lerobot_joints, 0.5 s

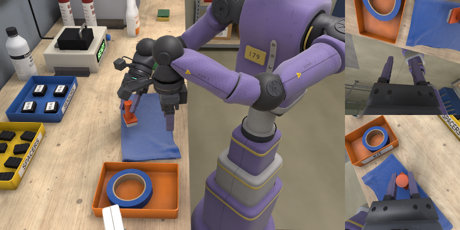R joints 9 40 1 120 47 -71 -1, 400 -219 111, 68 27 -68, 37 -93 0, 23. L joints 76 -8 -51 64 52 -116 20, 399 -49 173, 0 1 -100, -58 -81 -1, 40. Torso joints 443. Camera 754 334 631, -53 -55 -65, -72 69 0
{"right_j1.pos": 8.6, "right_j2.pos": 40.3, "right_j3.pos": 1.0, "right_j4.pos": 119.7, "right_j5.pos": 47.3, "right_j6.pos": -71.0, "right_j7.pos": -1.1, "right_grip.pos": 33, "left_j1.pos": 75.7, "left_j2.pos": -7.6, "left_j3.pos": -50.8, "left_j4.pos": 63.6, "left_j5.pos": 52.1, "left_j6.pos": -116.0, "left_j7.pos": 20.1, "left_grip.pos": 59, "t1.pos": 442.8}

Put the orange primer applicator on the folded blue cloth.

{"right_j1.pos": -13.2, "right_j2.pos": 43.3, "right_j3.pos": 14.7, "right_j4.pos": 128.0, "right_j5.pos": 57.5, "right_j6.pos": -64.2, "right_j7.pos": -10.8, "right_grip.pos": 0, "left_j1.pos": 75.7, "left_j2.pos": -7.6, "left_j3.pos": -50.8, "left_j4.pos": 63.3, "left_j5.pos": 52.1, "left_j6.pos": -115.8, "left_j7.pos": 19.8, "left_grip.pos": 59, "t1.pos": 442.8}
